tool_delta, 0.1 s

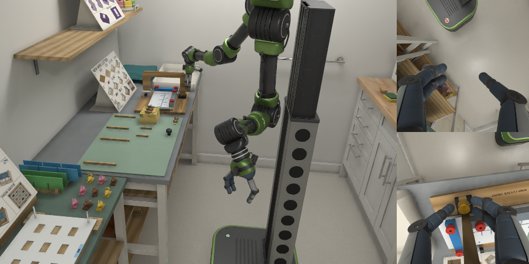R -41 844 2290, -6 100 -4, -12 -5 -99, 31, tips 0 -25 145, 12 23 147, -12 24 147. L 168 783 1053, 1 100 6, 72 4 -69, 59, tips 0 39 145, 12 -37 147, -12 -38 146. Base. Camera 949, 1 46 89, 100 -3 0

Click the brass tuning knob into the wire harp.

R499503488500499500499t500500500i500500500m500500500 L500500500500500500501t500500500i500500500m500500500 B500500500
